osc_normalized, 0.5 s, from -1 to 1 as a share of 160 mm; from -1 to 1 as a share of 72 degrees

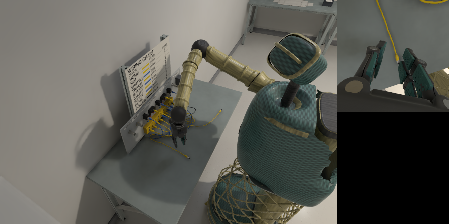R 508 141 117, -1 0 -100, -71 -70 1, 37. Base. Camera 192 824 1109, 35 -63 -70, -90 -44 -5

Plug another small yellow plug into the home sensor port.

[-0.209, 0.057, -0.208, -0.005, -0.003, 0.395, 0.26, 0.000, 0.000, 0.000]
